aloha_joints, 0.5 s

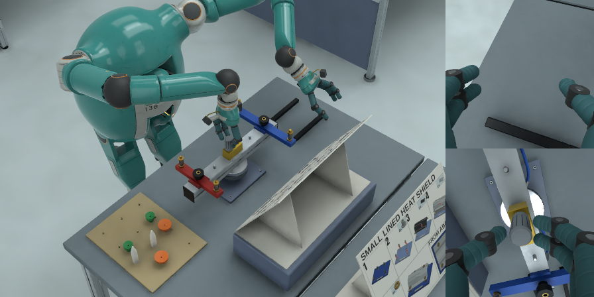R joints 123 35 -94 81 -63 81 76, 480 8 191, 0 0 -100, -99 16 0, 30, tips 0 -24 145, 12 23 147, -12 23 146. L joints 67 92 -69 119 -143 59 -3, 541 429 100, 70 26 -67, 35 -94 -1, 90, tips 0 54 146, 12 -53 147, -12 -53 146. Torso joints 469. Base. Camera 1474 -882 1560, -52 45 -73, 68 74 -3
[1.173, 1.610, -1.207, 2.071, -2.489, 1.026, -0.060, 0.71, 0.000, 0.054, 0.146, 0.012, -0.053, 0.147, -0.012, -0.053, 0.146, 2.143, 0.619, -1.634, 1.413, -1.103, 1.410, 1.320, 0.24, 0.000, -0.024, 0.145, 0.012, 0.023, 0.147, -0.012, 0.023, 0.146, 0.469, 0.000, 0.000, 0.000]

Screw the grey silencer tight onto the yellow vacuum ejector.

[1.173, 1.610, -1.208, 2.070, -2.489, 1.026, -0.060, 0.71, 0.000, 0.054, 0.146, 0.012, -0.053, 0.147, -0.012, -0.053, 0.147, 2.066, 0.609, -1.511, 1.403, -1.196, 1.496, 0.306, 0.24, 0.000, -0.024, 0.145, 0.012, 0.023, 0.147, -0.012, 0.023, 0.146, 0.470, 0.000, 0.000, 0.000]
